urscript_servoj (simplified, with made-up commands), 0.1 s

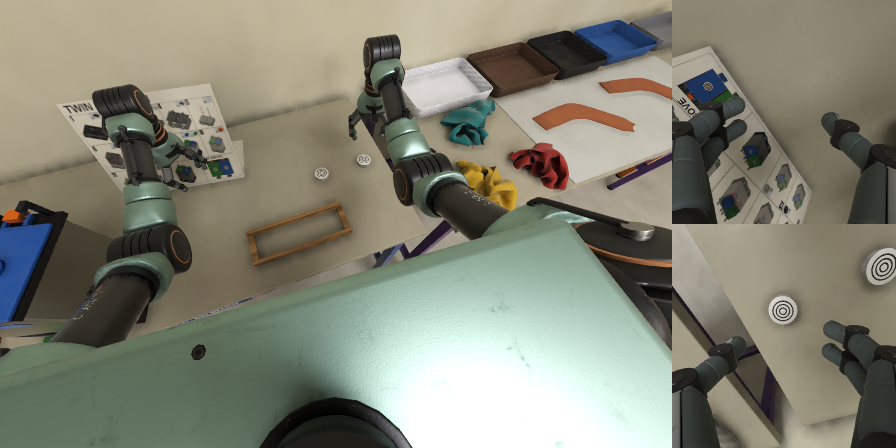R joints 48 4 61 3 -109 -77, 638 -276 152, 0 0 -100, 26 97 0, 71, tips 0 -45 146, 12 44 146, -12 44 146. L joints 45 6 65 4 -110 -37, 626 287 145, 0 0 -100, -82 57 0, 70, tips 0 44 145, 12 -43 146, -12 -43 146. Torso joints 719. Base. Camera 113 -16 698, 40 -11 -91, -27 -96 0
right: servoj([0.8302, 0.0775, 1.0684, 0.0554, -1.8938, -1.3464])
right: rq_move(111)
right: set_thumb([0.000, -0.045, 0.146])
right: set_index([0.012, 0.044, 0.146])
right: set_middle([-0.012, 0.044, 0.146])
left: servoj([0.7803, 0.1013, 1.1347, 0.0755, -1.9113, -0.6483])
left: rq_move(114)
left: set_thumb([0.000, 0.044, 0.145])
left: set_index([0.012, -0.043, 0.146])
left: set_middle([-0.012, -0.043, 0.146])
set_torso([0.719])
set_base([0.000, 0.000, 0.0000])

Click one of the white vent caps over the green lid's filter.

right: servoj([0.8245, 0.0741, 1.0078, 0.0524, -1.8279, -1.3481])
right: rq_move(110)
left: servoj([0.7799, 0.1009, 1.1345, 0.0749, -1.9104, -0.6484])
left: rq_move(112)
set_base([0.000, 0.000, -0.0001])
